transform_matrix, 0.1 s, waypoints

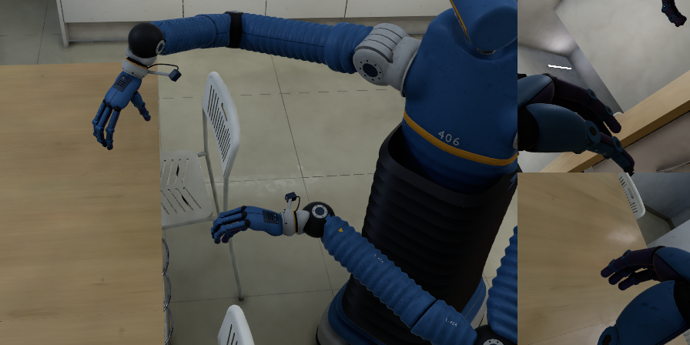R 571 -664 299, 0 0 -100, 100 0 0, 116, tips 15 -27 139, 23 111 142, 6 111 142, -11 111 137. L 603 -324 178, 51 -60 -62, -53 35 -77, 26, tips 15 -18 145, 23 -59 142, 6 -59 142, -10 -60 137. Camera 1455 376 1431, -59 -42 -69, -62 79 5
right matrix: -0.001 1.000 -0.002 0.571 1.000 0.001 0.001 -0.664 0.001 -0.002 -1.000 0.299; gripper: 0.116; thumb: 0.015 -0.027 0.139; index: 0.023 0.111 0.142; middle: 0.006 0.111 0.142; ring: -0.011 0.111 0.137
left matrix: -0.678 -0.529 0.511 0.603 -0.722 0.348 -0.598 -0.324 0.138 -0.774 -0.618 0.178; gripper: 0.026; thumb: 0.015 -0.018 0.145; index: 0.023 -0.059 0.142; middle: 0.006 -0.059 0.142; ring: -0.010 -0.060 0.137

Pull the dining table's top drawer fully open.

right matrix: -0.001 1.000 -0.002 0.572 1.000 0.001 0.000 -0.664 0.000 -0.002 -1.000 0.299
left matrix: -0.781 -0.356 0.513 0.612 -0.618 0.324 -0.716 -0.353 0.089 -0.877 -0.473 0.129; gripper: 0.019; thumb: 0.015 -0.021 0.144; index: 0.023 -0.058 0.142; middle: 0.007 -0.059 0.142; ring: -0.010 -0.059 0.137
